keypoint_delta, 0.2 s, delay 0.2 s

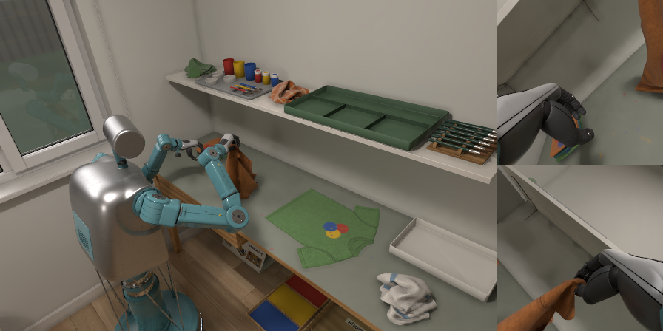R -133 752 1395, 35 71 61, 36 -71 61, 0, tips 13 46 121, 21 57 125, 3 57 124. L -352 897 1595, 26 94 23, -71 35 -61, 30, tips 15 -24 124, 21 -69 126, 4 -69 125. Base. Camera 1875, -5 52 85, 100 9 0

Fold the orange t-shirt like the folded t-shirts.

R501500501499501500499501500t507530482i498474487m502488494 L500501501498501497504498503t500500500i500500501m500500500 B461500501
